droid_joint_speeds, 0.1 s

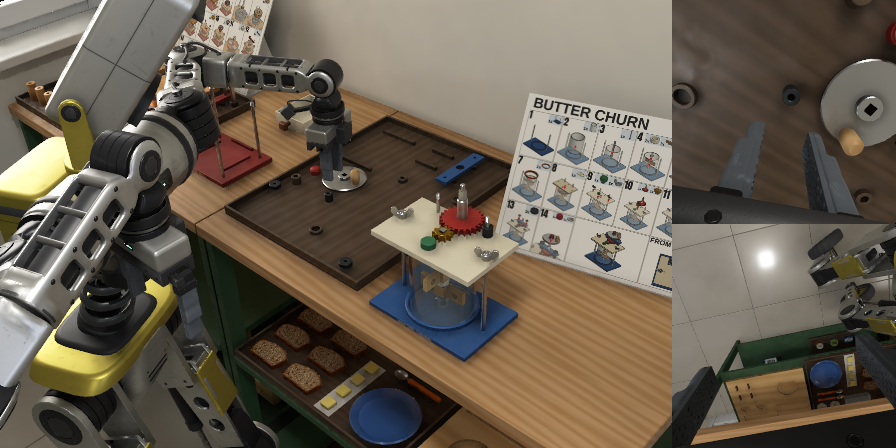R joints 117 57 -70 130 -49 110 -162, 249 -199 331, 0 0 -100, -91 41 0, 110. L joints 100 125 -104 122 83 -89 -10, 185 509 92, 0 0 -100, 12 99 0, 32. Torso joints 438. Base. Camera 756 -806 970, -33 75 -58, 93 35 -7

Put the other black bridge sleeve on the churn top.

[0.00, 0.00, 0.00, 0.00, 0.00, 0.00, 0.00, 0.00, -0.08, 0.15, -0.23, -0.09, -0.13, 0.29, -0.21, 0.71, 0.001, 0.000, 0.000, 0.00]
